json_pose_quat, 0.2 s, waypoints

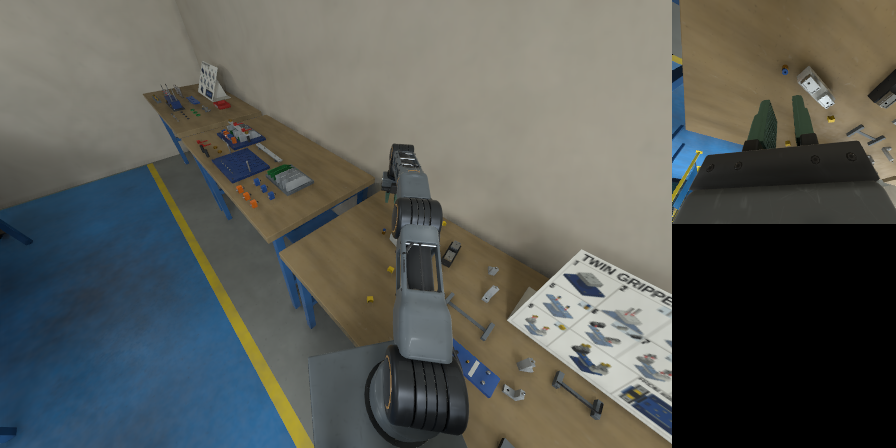R 667 -186 191, 0 1 -100, -32 -95 0, 23. Base. Head -10 46. Camera 21 153 763, 68 -12 -72, -17 -98 0
{"arm": {"position": [0.667, -0.186, 0.191], "rotation": [0.003, -0.987, 0.161, 0.002], "gripper": 0.023}, "base": [0.000, 0.000, 0.000], "head": [-0.175, 0.803]}

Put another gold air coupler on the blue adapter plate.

{"arm": {"position": [0.666, -0.187, 0.191], "rotation": [0.003, -0.987, 0.162, 0.001]}, "base": [0.005, 0.000, 0.015], "head": [-0.172, 0.804]}
